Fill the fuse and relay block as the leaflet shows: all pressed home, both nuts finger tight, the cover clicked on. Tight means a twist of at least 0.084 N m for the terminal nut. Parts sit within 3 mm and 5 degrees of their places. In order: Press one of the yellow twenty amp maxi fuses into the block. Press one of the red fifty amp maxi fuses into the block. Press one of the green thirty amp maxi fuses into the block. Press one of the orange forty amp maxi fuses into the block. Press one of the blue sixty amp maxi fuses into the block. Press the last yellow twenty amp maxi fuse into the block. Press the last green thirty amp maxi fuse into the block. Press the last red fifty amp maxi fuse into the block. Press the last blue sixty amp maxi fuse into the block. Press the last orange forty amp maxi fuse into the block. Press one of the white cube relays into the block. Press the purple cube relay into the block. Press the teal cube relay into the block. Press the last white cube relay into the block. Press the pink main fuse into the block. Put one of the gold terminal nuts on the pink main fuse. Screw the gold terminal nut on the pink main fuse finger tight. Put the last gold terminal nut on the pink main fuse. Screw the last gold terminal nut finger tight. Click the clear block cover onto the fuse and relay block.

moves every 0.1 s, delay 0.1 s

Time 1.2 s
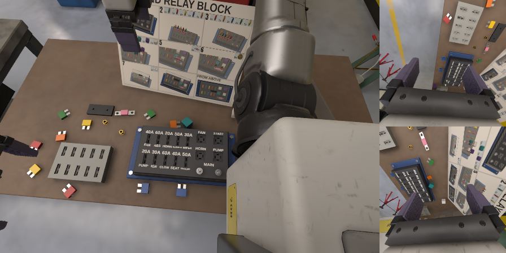C565 R472573338500600500509500600094e544534376 L432574256500600500509500600094e432563182 E415566

hold
R500499500 L500499500
R500495500e500495500 L500495500e500495500
R500490500e500490500 L500490500e500490500
R500486500e500485500 L500485500e500485500
R500482500e500482500 L500482500e500482500
R500477500e500478500 L500478500e500478500
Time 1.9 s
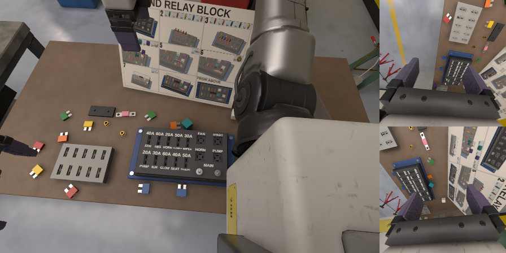C566 R470571340500600500509500600094e542533378 L430572257500600500509500600094e431561183 E415566

R500473500e500475499 L500474500e500475501
R500473500e500475499 L500473500e500474501
R500476500e500477499 L500476500e500477501
R500479500e500478500 L500478500e500479501
R500479500e500478500 L500479500e500479500
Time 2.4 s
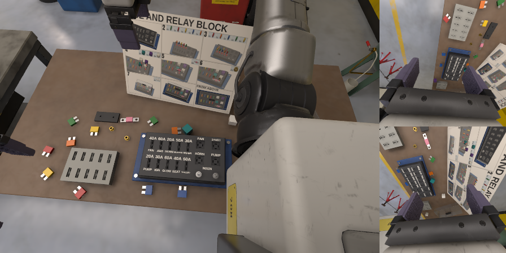C566 R467571343500600500509500600094e540532380 L428572260500600500509500600094e428560187 E415566

R500478500e500478500 L500478500e500477500
R500479500e500479500 L500479500e500478500
R500479500e500479500 L500478500e500479500
R500479500e500479500 L500479500e500479500
R500480500e500479500 L500480500e500480500
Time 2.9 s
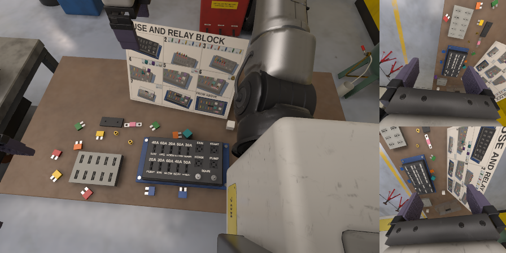C566 R471571341500600500508500600094e544533378 L432572258500600500509500600094e433561184 E415566

R500479500e500479500 L500479500e500479500
R500479500e500479500 L500479500e500479500
R500479500e500480500 L500480500e500479500
R500481500e500481500 L500481500e500481500
R500481500e500481500 L500481500e500481500
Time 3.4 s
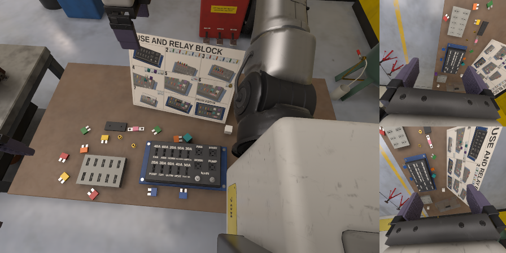C566 R470569340500600500507500600094e541530379 L431570257500600500507500600094e433559183 E415566

R500480500e500480500 L500480500e500480500
R500479500e500479500 L500479500e500479500
R500479500e500479500 L500479500e500479500
R500480500e500480500 L500480500e500480500
R500480500e500480500 L500481500e500480500
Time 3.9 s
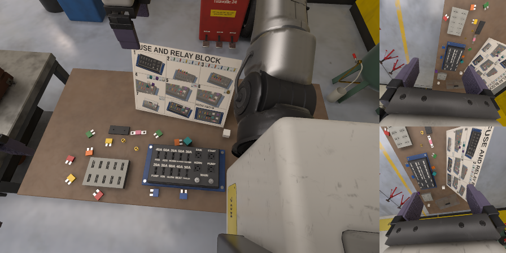C566 R473568342500600500509500600094e545529379 L433569259500600500509500600094e434557185 E415566

R500481500e500480500 L500481500e500480500
R500480500e500480500 L500480500e500480500
R500481500e500481501 L500481500e500481500
R500482500e499481501 L500482500e500481500
R500485500e499483502 L500485500e500483499
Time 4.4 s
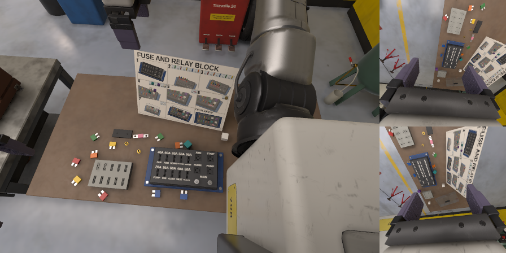C566 R470574343500600500509500600094e542535381 L431575260500600500509500600094e431563186 E415566

R500490500e499488501 L500489500e500488499
R500495500
hold
L500499500
hold
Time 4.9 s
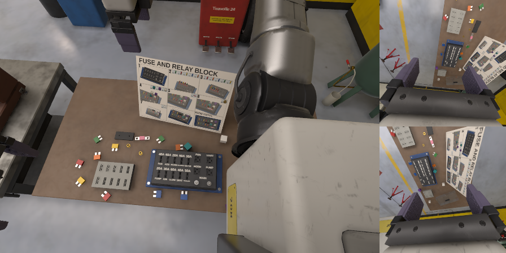C566 R469572341500600500509500600094e541534378 L430574258500600500509500600094e431562184 E415566

hold
R500501500500500500460 L500500499500500500460
R500507501500500500460 L500502493500500500460e499496489
R500515503500500500460 L501505483500500500460e499490476
R500530506500500500460 L502510467e500484457
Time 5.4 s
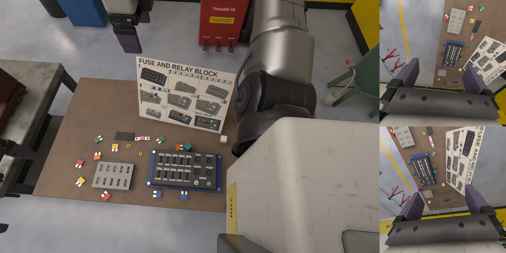C566 R469574341500600500509500600084e541535379 L430574256500600500509500600092e431562182 E415566

R501546509500500500462 L504515453500500500460e504480440
R501557511e505529507 L504517441500500500463e509475429
R501564512 L505521435e516481425
R502560513 L505521432e519498428
R502553511 L505522432e523511430
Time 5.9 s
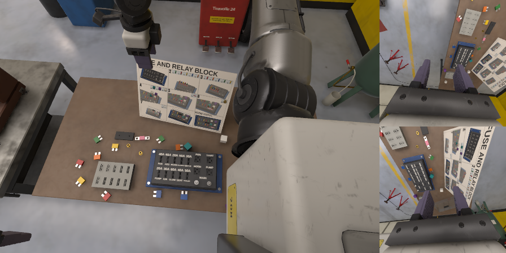C566 R470604347500600500509500600042e543547382 L432584225499600500509500600043e436553144 E415566

R502538508 L505522432e528517432
R501524505 L505522432
R500510503 L505522432
L505522432
L504522431
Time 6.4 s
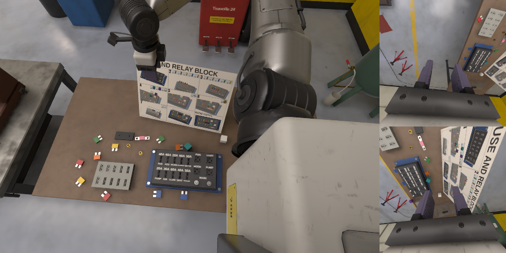C566 R470615349500600500509500600042e542549383 L435596190500600500509500600042e455562111 E415566

L505522431
L505522432
L505522432
L505522432
L505521433
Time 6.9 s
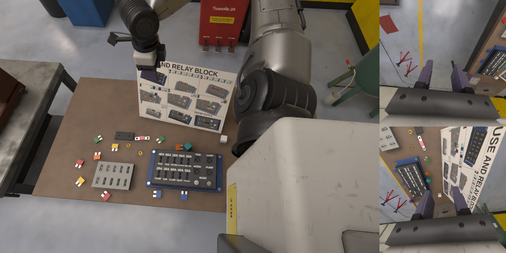C566 R470615349500600500509500600042e542549383 L438607154500600501509499600042e486568088 E415566

L504519438
L503517446
R500500500 L502513461
L502508475
L501503488
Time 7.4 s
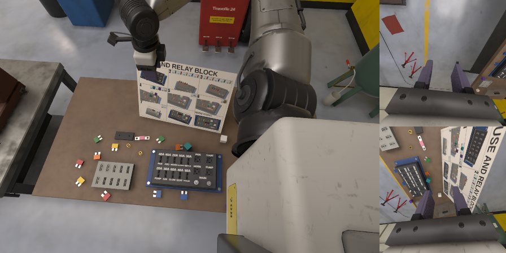C566 R470615349500600500509500600042e542549383 L439615131500600501509500600042e504568082 E415566

hold
hold
hold
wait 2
B500500495
B500500487
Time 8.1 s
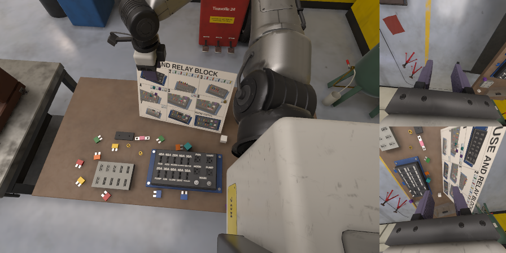C566 R471615350500600500509500600042e543549383 L439615129500600500509500600042e506567082 E415566

B501500476
B501500467
B501500458
B502500450
B502500441
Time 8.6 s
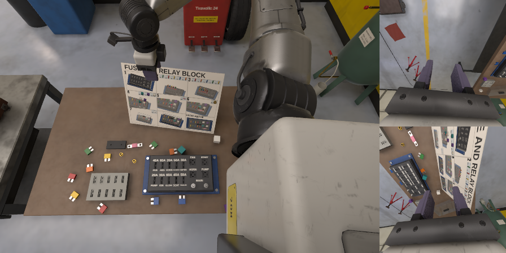C566 R476616355500600500511500599042e546549387 L440615135500600500512500599042e508568086 E415566

B502500434
B502501428
B502501424
B503501420
B503501417
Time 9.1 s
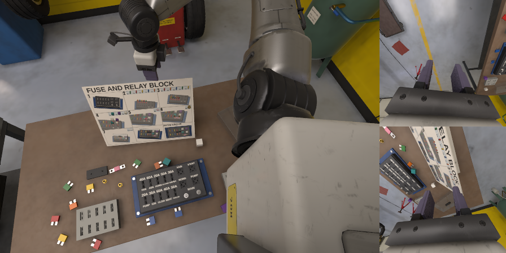C567 R474617350500600500512500599042e543550382 L437617131500600500512500599042e507569081 E415566

B503501415
B502501415
B502501416
B502501418
B502502422
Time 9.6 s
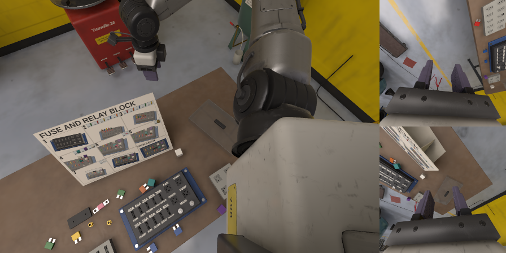C566 R476615353500600500512500599042e545548384 L438615133500600500512500599042e509567084 E415566

B502502426
B502501431
B501501437
B501501444
B501501452
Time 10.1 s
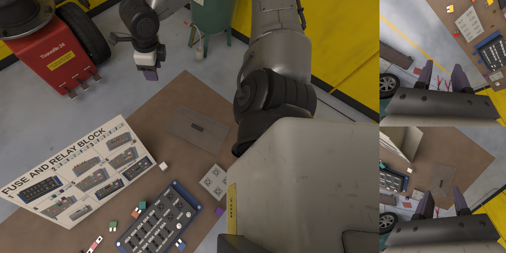C565 R475614353500600500511500599042e545547385 L439614133500600500511500599042e508566084 E415566

L499500500 B500501461
B500501471
B501500481
B501500490
hold
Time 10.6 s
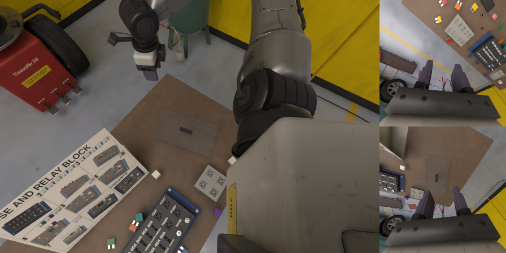C566 R471616351500600500509500600042e544549384 L440616131500600500509500600042e507568084 E415566

hold
L500500500
hold
hold
hold
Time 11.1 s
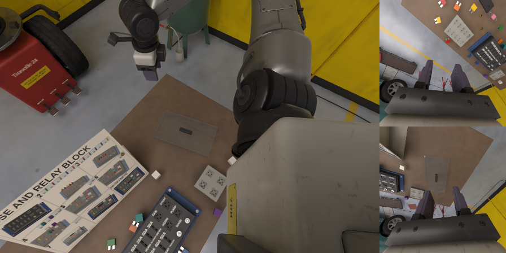C566 R471616351500600500509500600042e543549384 L441616130500600500509500600042e508568083 E415566

E510500
E532501
E563503
E597504
E625505
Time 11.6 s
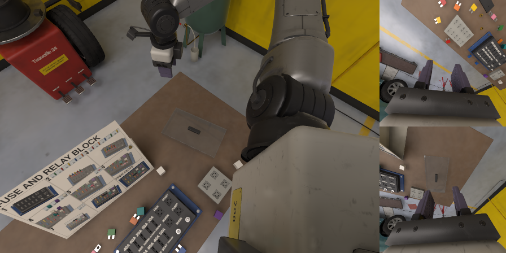C566 R483614349500600500519500598042e558547375 L430614132500600500519500598042e492566079 E427566

E646506
E655506
E654506
E641505
E618505
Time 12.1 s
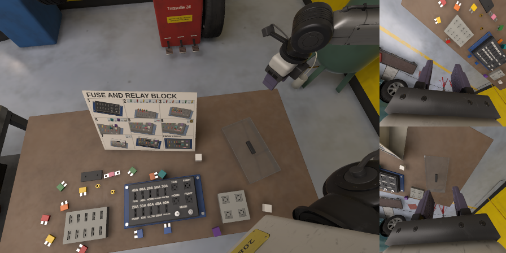C568 R562613335500600500579500561042e635546305 L379613208500600500579500561042e390565127 E467568

E587503
E551502
hold
hold
hold
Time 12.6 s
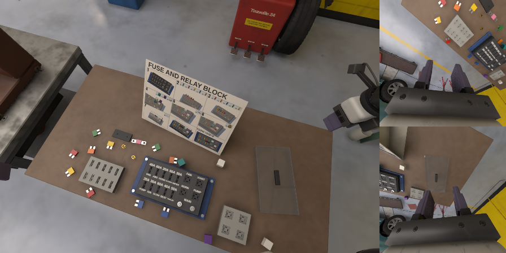C569 R602616296500600500598500521042e655550237 L382616262500600500598500521042e357568184 E488569

hold
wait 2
R493502499500500501477 L499500501500502500500
R484506497499500503500 L497502502500505500500
R469512494499500505500 L494519503500511500500
R457516491499500507500 L492538505500517500500
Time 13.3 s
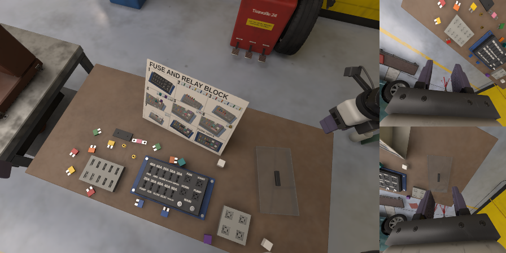C569 R596619294496600499598504520030e656556239 L381619263500600500599500512042e356569185 E489569

R446520488498500509500 L490555506500522500500
R441522488498500510500 L488563508500525500497
R438523488498500511500 L486567508500526500507
R438522488498500511500 L486567508500526500500
R438522489498500511500 L487567508500526501500
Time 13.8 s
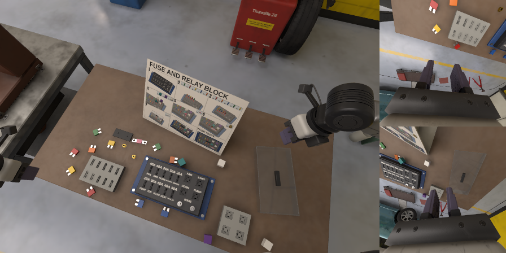C569 R566630288479598496596521519019e648595252 L375651267501600499595499469039e356576193 E489569

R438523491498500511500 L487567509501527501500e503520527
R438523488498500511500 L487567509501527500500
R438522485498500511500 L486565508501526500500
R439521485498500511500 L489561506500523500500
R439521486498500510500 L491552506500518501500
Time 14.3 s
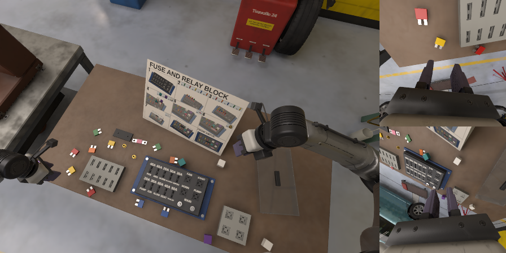C569 R534642281461592492590540518019e626625261 L368685271500600499571499430039e359589208 E489569

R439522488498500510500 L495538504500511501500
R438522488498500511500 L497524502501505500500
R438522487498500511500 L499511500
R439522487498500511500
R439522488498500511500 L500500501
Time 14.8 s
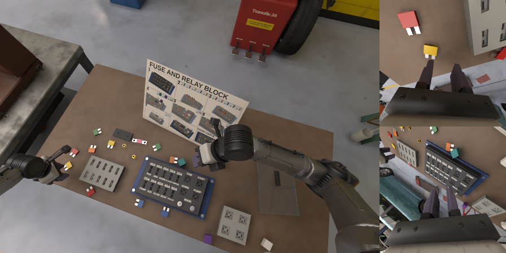C569 R501653275444582489581557516019e601644259 L367697272500600500564500423039e362595212 E489569

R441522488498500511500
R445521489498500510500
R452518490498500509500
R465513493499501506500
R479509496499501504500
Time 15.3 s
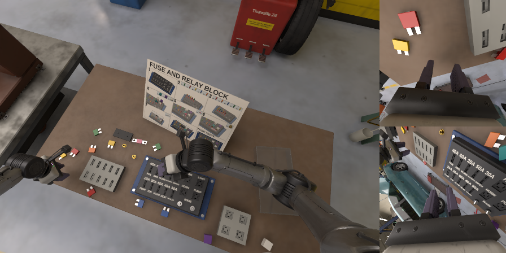C569 R476662269432572486571569514019e583652254 L367697273500600500564500423039e362595213 E489569

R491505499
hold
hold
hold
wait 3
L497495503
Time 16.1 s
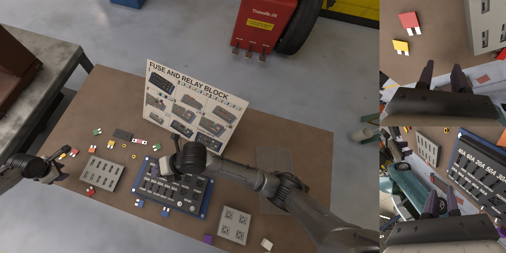C569 R472663269431571486569571513019e579654252 L367697273500600500564500423039e362595213 E489569

L493491508
L483492521500501500500
L474497532e508505526
L469500539500502501500
L470503537500502501500
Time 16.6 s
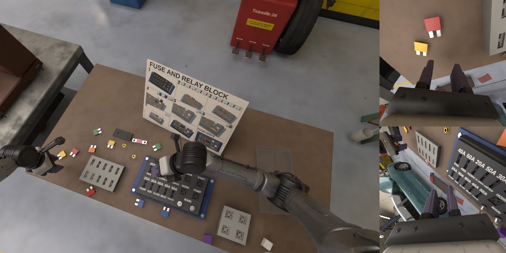C569 R472663269431571486570571513019e579654252 L357694285500600500562500422039e365597221 E489569

L481509523
L492513509
L498510501
hold
L499501500
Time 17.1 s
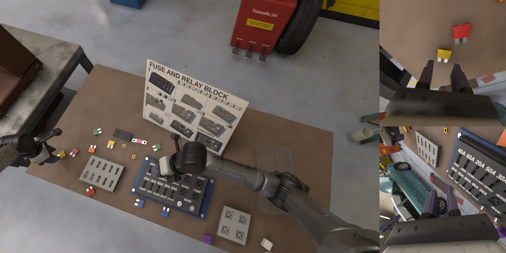C569 R472663269431571486570571513019e579654252 L352698291500600500562500421039e369602229 E489569

hold
hold
hold
hold
L500504500
L501509500
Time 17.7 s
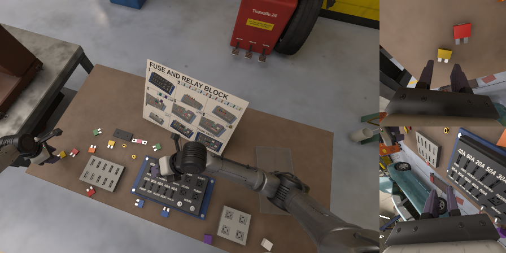C569 R472663269431571486569571513019e579654252 L352699291500600500562500421039e370603229 E489569

L502515500
L501517500
L500515500
L500511500
L500506500
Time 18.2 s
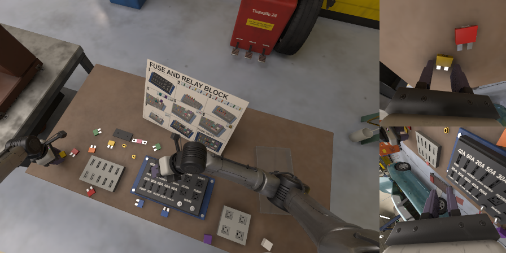C569 R472663269431571486570571513019e579654252 L352706291500600500562500421039e373607231 E489569

L500503500500501500500
hold
L500500500500500500461
hold
hold
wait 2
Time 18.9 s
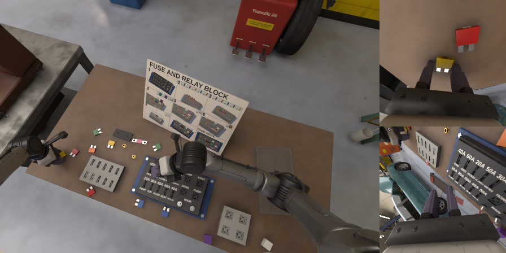C569 R472663269431571486569571513019e579654252 L352707291500600500561500421039e374608232 E489569

hold
hold
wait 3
R499500500 L500494500
R498501500 L501485500500500499500
R496501499 L507473498500501498500
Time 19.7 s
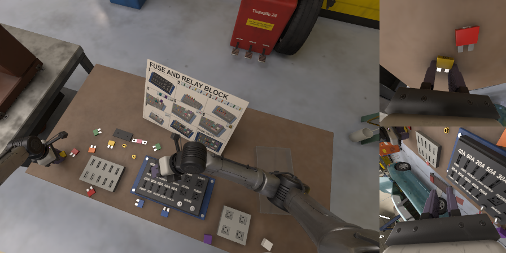C569 R472663269431571486570571513019e579654252 L352705291500600500561500421028e372606230 E489569

R494500499 L516466495501502496500
R493500498 L535471489502505492500e480475476
R491501498 L551481485503508487500e485482476
R490502498 L561487482503509485500e489488477
R488502498 L563487481504509485500e491491478
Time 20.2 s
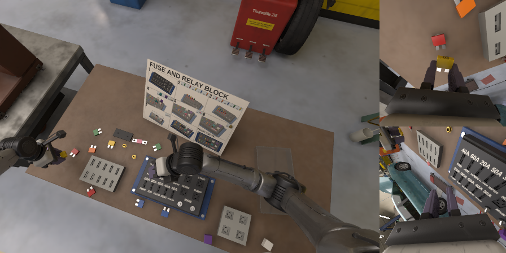C569 R469664268431571486569571513019e575654252 L369692286513599503554495416028e364596219 E489569

R486502497 L563487481505508485500e493494480
R484502497 L562487481505508484500e495496483
R483502497 L562486482506509484500
R483502497 L563486482506509485500
R485502497 L562486481506508486500
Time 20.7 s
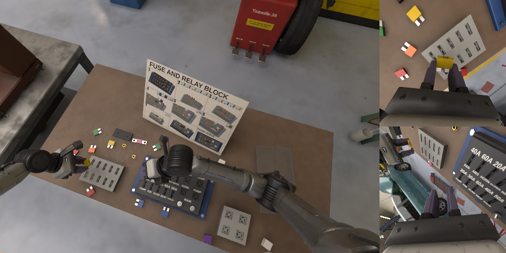C569 R461665267431571486570571513019e567655252 L401685277539592508539492408028e361594210 E489569

R487502497501500500500 L562486481507507485500
R489501498 L563486482508507485500
R490501498 L561486482508507486500e502507500
R493501499 L556487484507507487500e502506503
R494500499 L547489487506506489500
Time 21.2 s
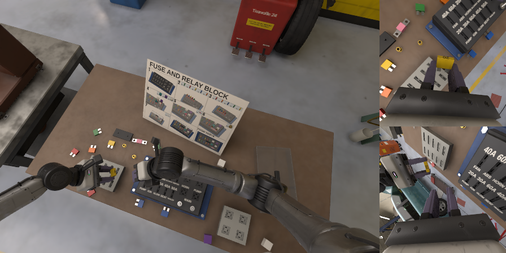C569 R454666265431571486569571514019e562656251 L432678267561579512525496403028e362597208 E489569

R496500499 L534492490505504492500
R498501499 L522495493503502495500
L510497497501501497500
R499500500
hold
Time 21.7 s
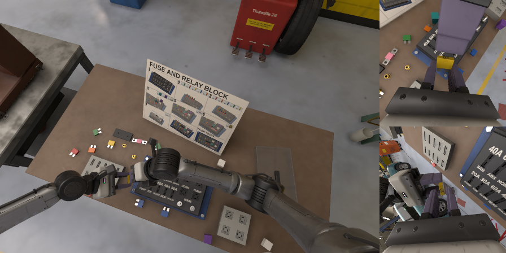C569 R453666265431571487569571514019e561656251 L445675263569571513519499402028e363599209 E489569

L500500500
hold
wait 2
R496504499
R491508499499500500500
R488510498
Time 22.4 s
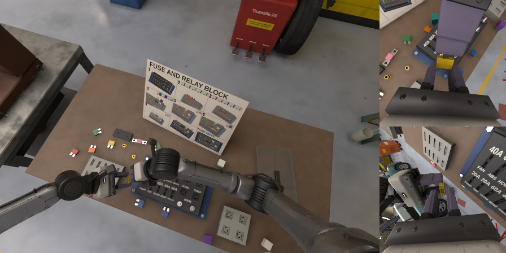C569 R452666265431571487569571514019e560656251 L445675263569571513519499402028e363599209 E489569

R489508498
R494505498
R498502499
hold
R500500500500500500481
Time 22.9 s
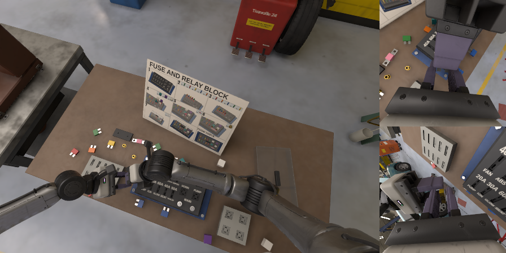C569 R448670264431571486569571513019e557656250 L445675263569571513519499402028e363599209 E489569

hold
hold
hold
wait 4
L500500500500500500514
L500500500500500500512
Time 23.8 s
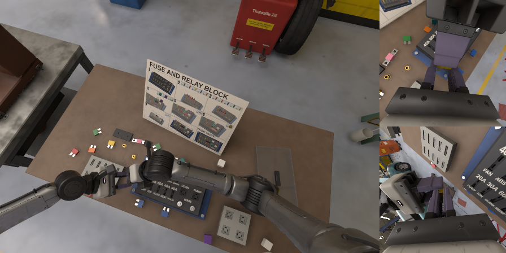C569 R448670264431571486570571513008e557656250 L445675263569571513519499402028e363599209 E489569

hold
hold
hold
hold
hold
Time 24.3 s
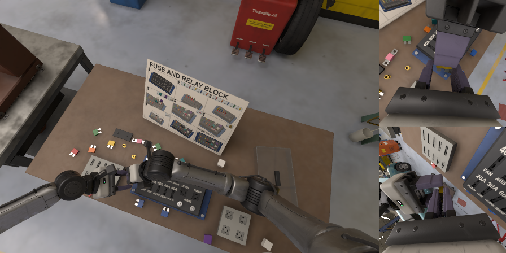C569 R448670264431571486569571513008e557656250 L445675263569571513519499402040e363599209 E489569

hold
R506499502 L495495499
R513500503499501498500 L487490499500499501500
R521503505497505490500 L471493504496496504500
R526508506496509481500 L457500511492492508500
R529512508496514473500 L444510519488488513500
R531515509496518467500 L438518525485485516503
